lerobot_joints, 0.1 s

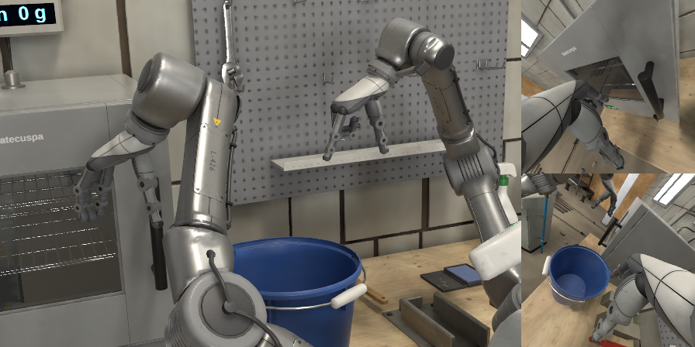R joints 115 81 -37 98 124 -108 26, 429 -279 1343, 0 0 -100, 76 65 0, 73, tips 9 -10 133, 16 110 135, 7 47 80, -11 44 71. L joints 115 47 -48 74 79 -111 49, 656 155 1326, 0 0 -100, -100 0 0, 104, tips 9 10 133, 25 -112 135, 6 -113 135, -11 -113 131. Torso joints 550. Camera 5 988 1651, 43 -87 -25, -90 -44 -4
{"right_j1.pos": 114.7, "right_j2.pos": 81.0, "right_j3.pos": -37.2, "right_j4.pos": 98.0, "right_j5.pos": 123.6, "right_j6.pos": -107.8, "right_j7.pos": 26.4, "right_grip.pos": 70, "right_thumb_x.pos": 8.7, "right_thumb_y.pos": -10.3, "right_thumb_z.pos": 132.9, "right_index_x.pos": 15.9, "right_index_y.pos": 110.2, "right_index_z.pos": 134.9, "right_middle_x.pos": 6.7, "right_middle_y.pos": 47.5, "right_middle_z.pos": 79.9, "right_ring_x.pos": -10.8, "right_ring_y.pos": 43.6, "right_ring_z.pos": 71.4, "left_j1.pos": 115.2, "left_j2.pos": 47.3, "left_j3.pos": -48.3, "left_j4.pos": 74.0, "left_j5.pos": 78.9, "left_j6.pos": -111.1, "left_j7.pos": 49.3, "left_grip.pos": 100, "left_thumb_x.pos": 8.8, "left_thumb_y.pos": 9.9, "left_thumb_z.pos": 133.1, "left_index_x.pos": 24.9, "left_index_y.pos": -112.5, "left_index_z.pos": 134.8, "left_middle_x.pos": 6.5, "left_middle_y.pos": -112.5, "left_middle_z.pos": 135.3, "left_ring_x.pos": -11.4, "left_ring_y.pos": -113.3, "left_ring_z.pos": 131.3, "t1.pos": 550.0}

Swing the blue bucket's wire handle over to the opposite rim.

{"done": true}
